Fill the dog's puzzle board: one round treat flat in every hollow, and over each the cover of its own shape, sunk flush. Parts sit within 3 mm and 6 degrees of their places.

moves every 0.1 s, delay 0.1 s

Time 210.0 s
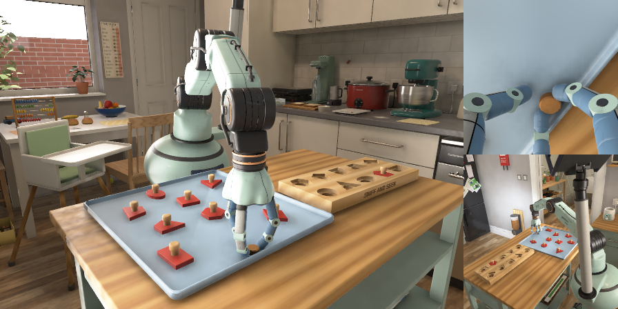C515 R509583392500600500564500423028t500480646i519513648m481513648e490494472

Ri497499499m502499499
R499502501t500493500i504502499m496502499
Rm495502499
Ri505502499m495502499
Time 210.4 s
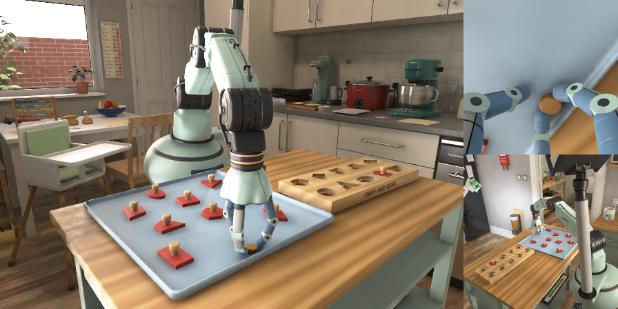C515 R508583393501600500564500423032t500477647i520513647m480513647e489492473

Ri505501499m495501499
Rt500499500
Ri501500500m499500500
Ri499499501m501499501
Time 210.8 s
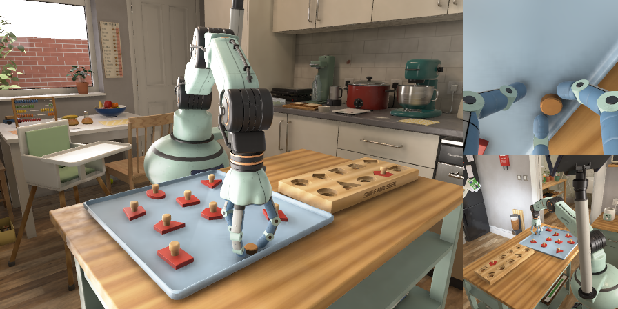C515 R508583393500600500564500423039t500473646i524514646m475514646e489492473

hold
Rm500499500
Rm501499500
hold
R501501499
R502500497
R503500496
R504500496
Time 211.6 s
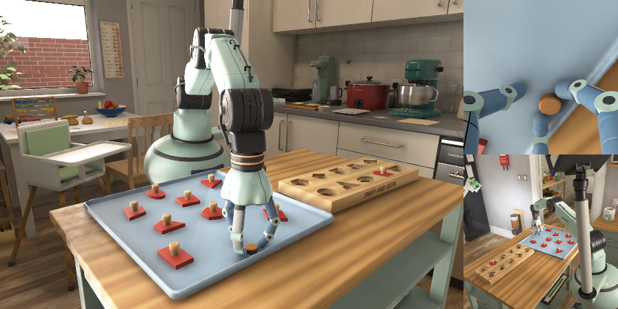C515 R508583392500600500564500423038t500473646i524513647m477513646e490493472

R503500497t500502499i496498498m503499499
R502500497t500506498i492496497m507496497
Rt500509497i489494495m511494495
Rm509495497
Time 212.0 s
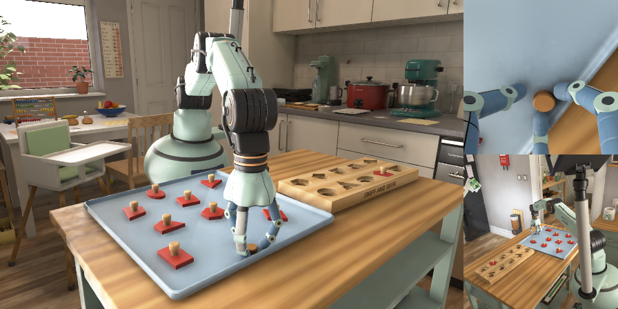C515 R509583391500600500564500423028t500477645i519511645m481511645e490496471

Rt500496502i505503503m496502503
Ri508504504m493504504
Rt500494503i509505504m492505504
Rt500498501i503502501m497502501
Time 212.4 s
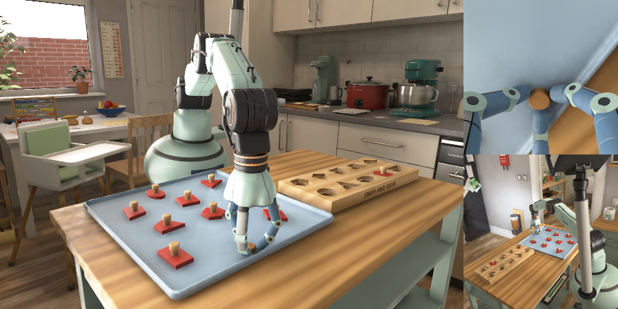C515 R509583390500600500564500423032t500476646i521512646m480512646e490496471

hold
R500500500t500506500i495497500m505497500
hold
Rt500506500i495497500m505497500
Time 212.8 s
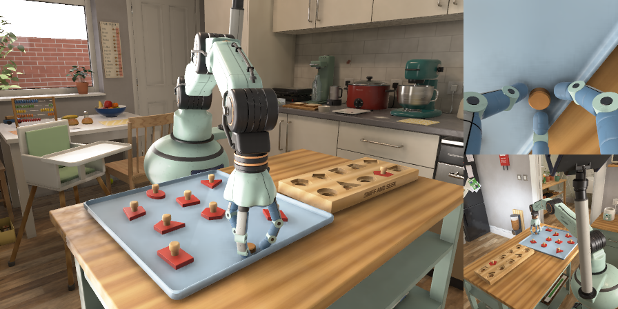C515 R509583390500600500564500423028t500478647i520511647m481511647e490496471

Rt500506499i494497499m505497499
Rt500506499i495497499m505497499
Rt500502499i498499499m502499499
Rt500504498i495496497m506497497
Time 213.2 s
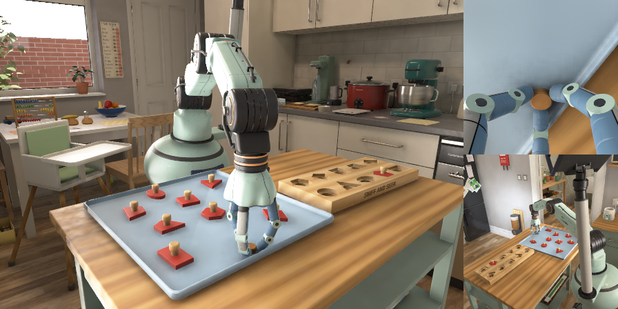C515 R509583390500600500564500423022t500482647i517510647m484510647e490496471

Rt500507496i490494495m510494495
Rt500509496i488493494m512493494
hold
hold
hold
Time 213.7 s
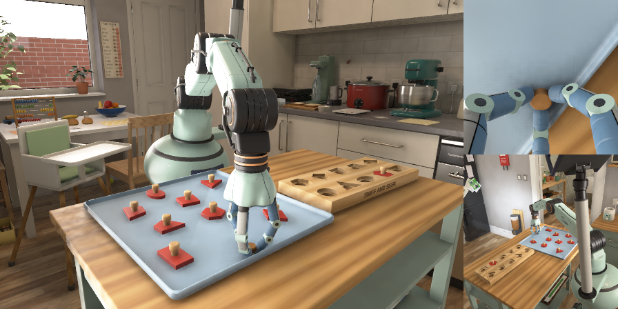C515 R509583391500600500564500423020t500483646i516509646m485509646e490496471

R500494500
R500486500
R501478501
R503474503
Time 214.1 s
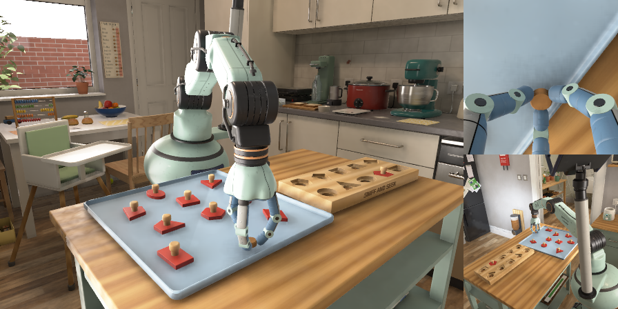C515 R509579390500600500564500423020t500483646i516509646m485509646e490494472

R510472510500498500500
R518473519500496501500
R527480528500494501500
R532489534500493500500
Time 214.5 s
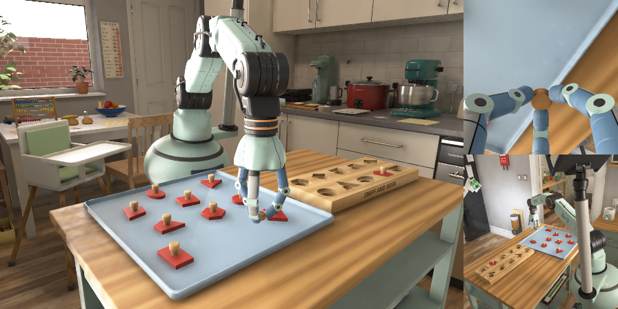C515 R515568396500600500567500426020t500483646i516509646m485509646e492485476

R534498538500493500500
R535502540501493500500
R536501541501492500500
R535498539501492500500
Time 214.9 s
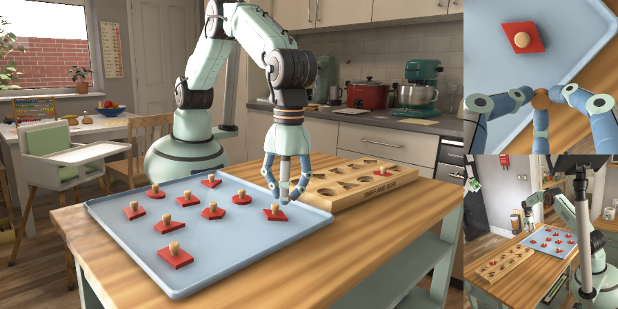C515 R532567415500600500576500435020t500483646i516509646m485509646e500471489

R535499539500492500500
R535501539500493500500
R533500538501493500500
R533500537501493499500
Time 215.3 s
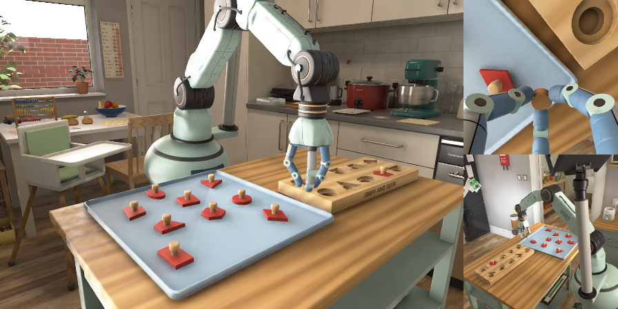C515 R546567430499600499582500442020t500483646i516509646m485509646e504466496

R532502535501493499500
R528505530501494500500
R522508523500495500500
R515511516500496500500
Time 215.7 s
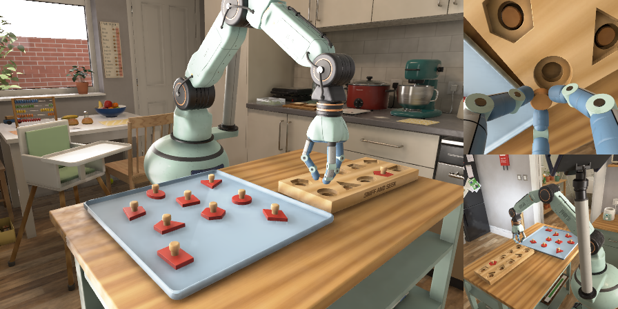C515 R559568444500600500587500451020t500483646i516509646m485509646e510464503

R507511508
R502510501m510493494
R500506499
hold
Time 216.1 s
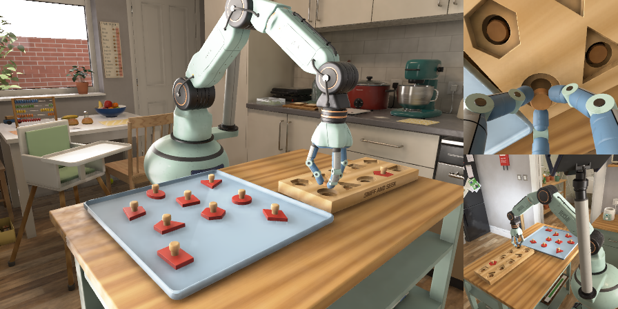C515 R562573447500600500588500453020t500483646i516509646m485509646e513465503

hold
R500503499
R500506498
R501507498
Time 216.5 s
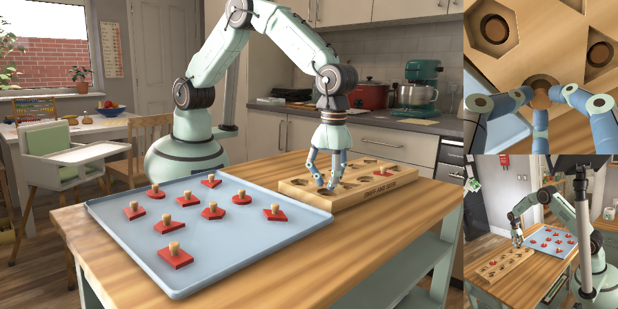C515 R562574447500600500588500453020t500482646i516509646m485509646e513465503

R501506498
R500504499
R500502500
R500501500
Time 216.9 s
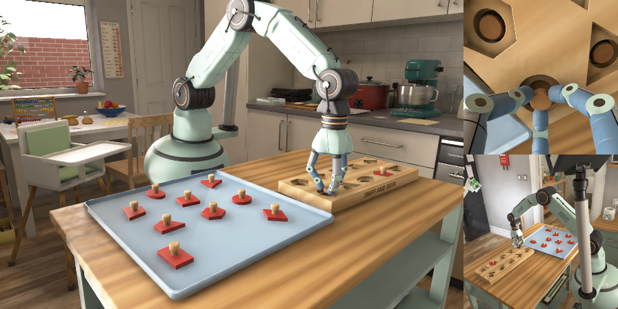C515 R562576446500600500588500453020t500482646i516509646m485509646e514467502

hold
hold
Rt500504499i494497498m505497498
Rt500499500i499500500m501500500
Rt500498500i502501500m498501500
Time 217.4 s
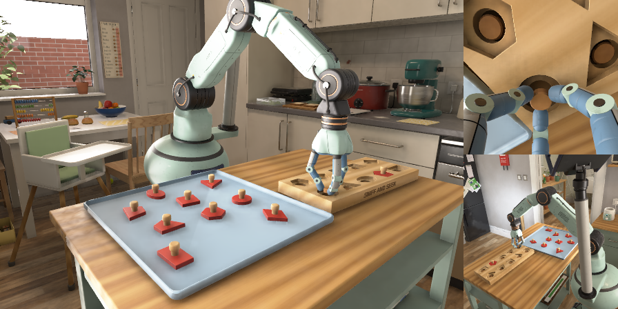C515 R562576446500600500588500453021t500482647i516509647m484509646e514467502

Rt500496500i504502500m497502500
Rm497502499
Rm498501500
Rt500499500
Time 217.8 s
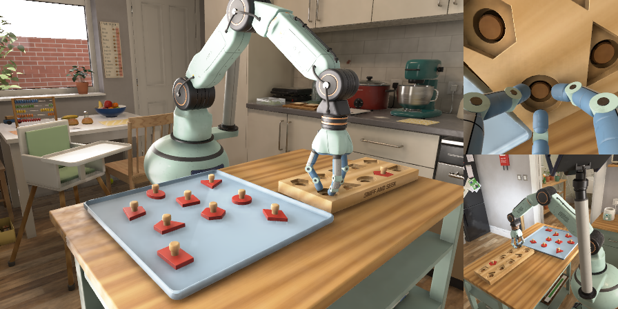C515 R562576446500600500588500453030t500477647i520512647m480511647e514467502

Rt500499500m499501501
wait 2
R500494500
R498488500
R494482498
R488478494
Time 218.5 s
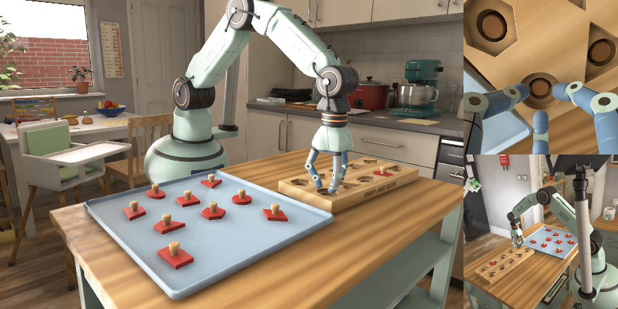C515 R562573446500600500588500453030t500477647i520512647m480512647e513466502

R478480486500501500500
R468486478
R460492473500501500500
R457496471500501500500t500499500m499500500
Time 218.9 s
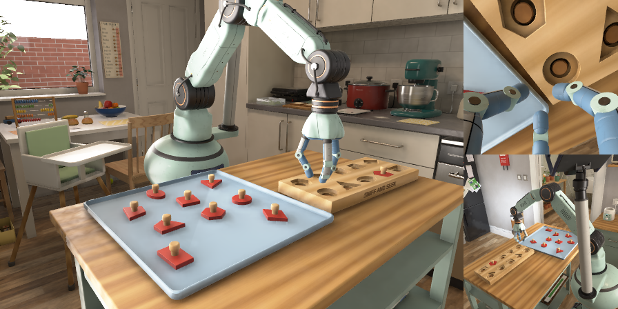C515 R550565439500600500588500452030t500477647i520512647m480512647e505461501

R456498469500501500500
R457500468500501500500
R459500468500502501500
R458500467i501501500
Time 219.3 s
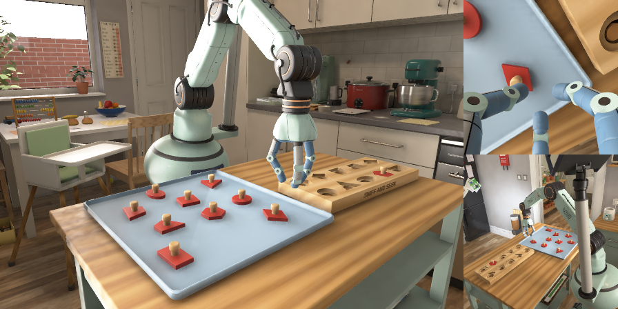C515 R531564426501600500587499451031t500476647i520512647m479512647e497463495

R456501468500501500500
R456503469500501500500
R457502469
R458502468499502501500
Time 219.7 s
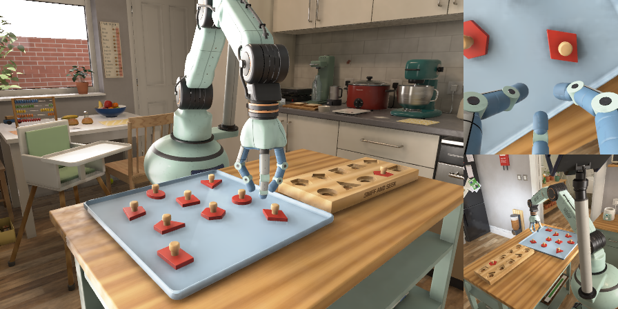C515 R512565412500600501586500449032t500476647i521512647m479512647e490468487

R457501467
R458501468499501500500
R457502469500501500500
R457504470500501500500
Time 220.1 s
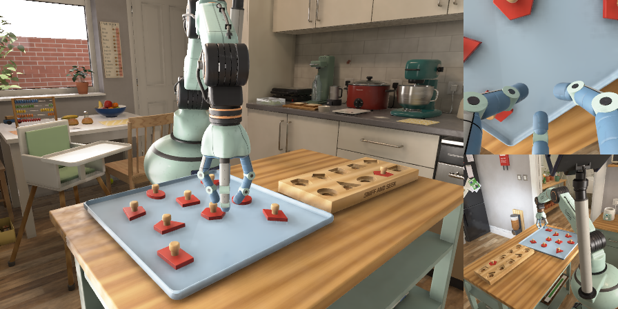C515 R496565399500600500585500447032t500476647i521512647m479512647e483475481

R460506472499501500500
R465508475499501501500
R476513482
R486518489500501500500
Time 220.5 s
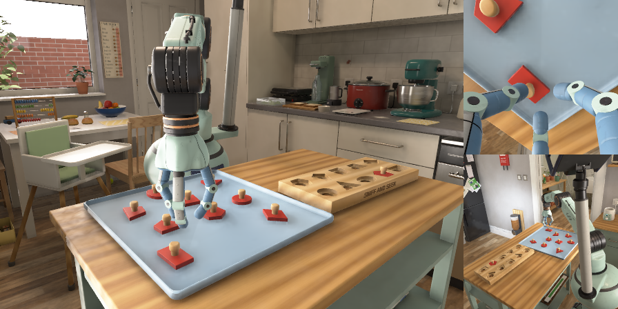C515 R478567387500600500584500446032t500476647i521512647m479512647e475487472

R494516495
R499511499
R501505500
hold
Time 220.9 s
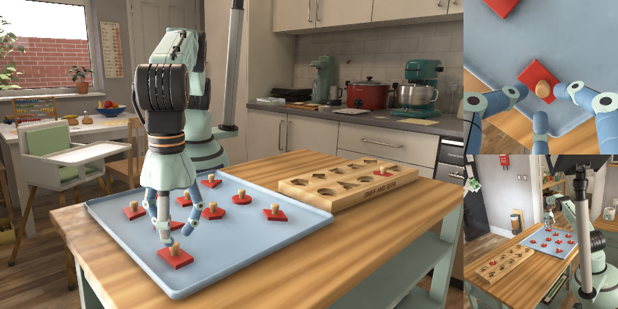C515 R475574384500600501584500445032t500476647i521512647m479512647e473494469

hold
R500500500
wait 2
R500504500
R500508500
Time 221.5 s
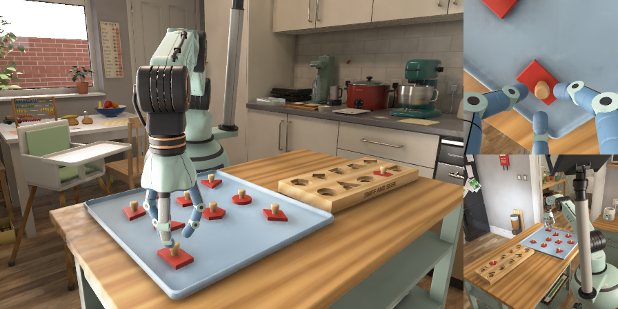C515 R475574384500600500584500445032t500476647i521512647m479512647e473494469

R500510500
R500510501
R500508501
R501505500
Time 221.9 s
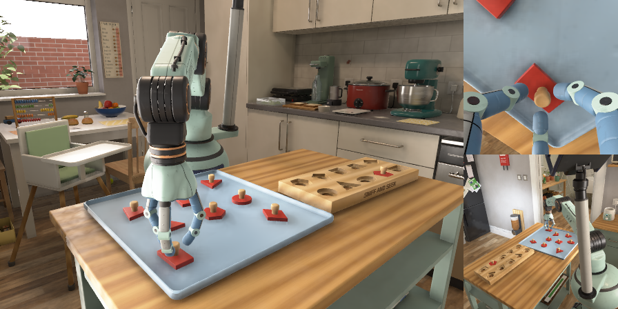C515 R475578385500600500584500445032t500476647i521512647m479512647e473495469

hold
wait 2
Rt500506500i495497500m505497500
hold
Rt500506500i495497500m505497500
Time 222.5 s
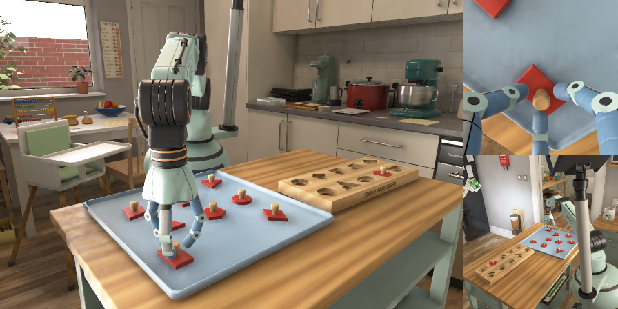C515 R475579384500600500584500445030t500477647i520512647m480511647e473495469

Rt500506500i495497500m506497500
Rt500506500i495497500m505497500
Rt500506500i495497500m506497500
Rt500503499i497498498m504498498
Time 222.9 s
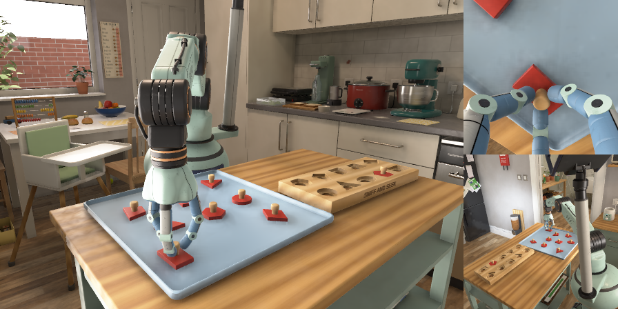C515 R475579384500600500584500445016t500485647i515509647m486508648e473495469

Rt500506496i491495495m509495495
Rt500510494i486492492m514492491
Rt500511494i485491491m515491491
hold
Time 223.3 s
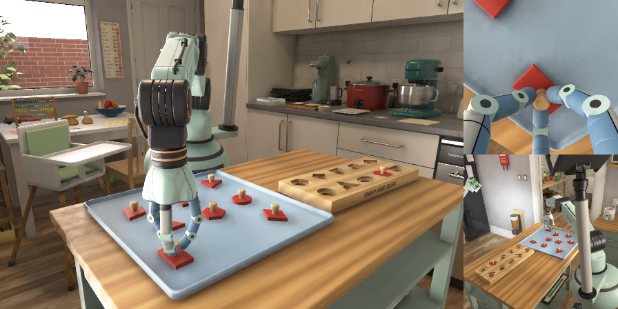C515 R475579384500600500584500445013t500486647i514508647m487507647e473495469

Ri486492492
hold
hold
R500494500
R501488501
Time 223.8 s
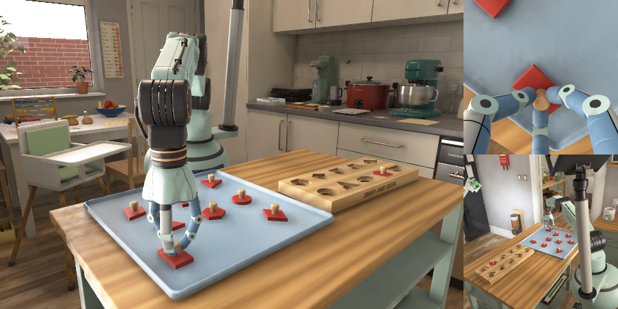C515 R475579384500600500584500445013t500486646i513508647m487507647e473495469

R501480501
R503473502
R510470508500497500500
R520473515500494500500
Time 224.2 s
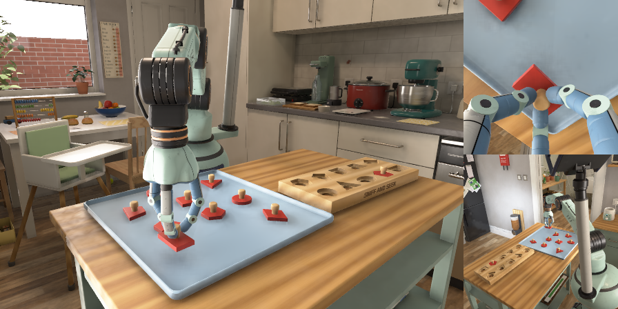C515 R476570385500600500584500446013t500486646i513508647m487507647e473491470

R532480522500491500500
R539490527500490500500
R540495529500489500500
R539498529500489500500
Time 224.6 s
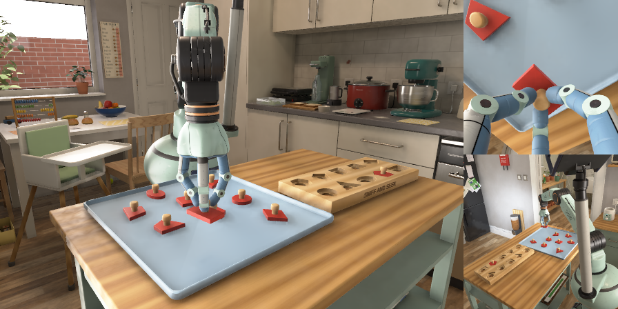C515 R490562395500600499591500457013t500486646i513508647m487507647e480478478

R541500529501488500500
R542500528501488500500
R542500530500489500500
R541501532500489500500
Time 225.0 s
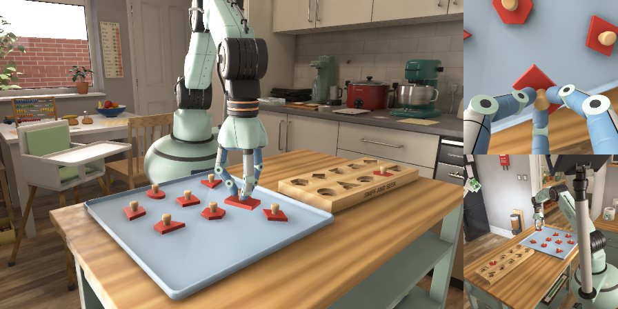C515 R511562410500600499597500476013t500486646i513508647m487507647e490467488

R540500532501489500500
R542498530501489500500
R542498529500489499500
R542499529500488499500
